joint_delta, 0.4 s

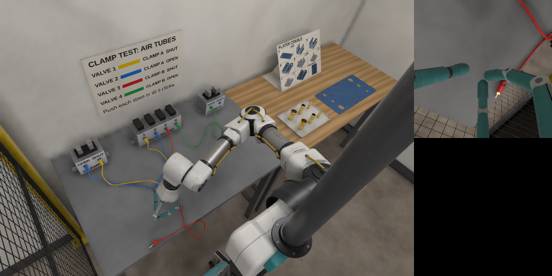R joints 73 20 -94 130 64 -79 -66, 352 144 943, 1 28 -96, -100 5 0, 17, tips 0 -29 200, 7 4 200, -7 4 199. Torso joints 430. Base. Camera -47 306 1955, 47 -42 -78, -59 -81 8

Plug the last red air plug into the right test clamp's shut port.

R496419478501506503452501t500501500i500500500m501500500 B500500500
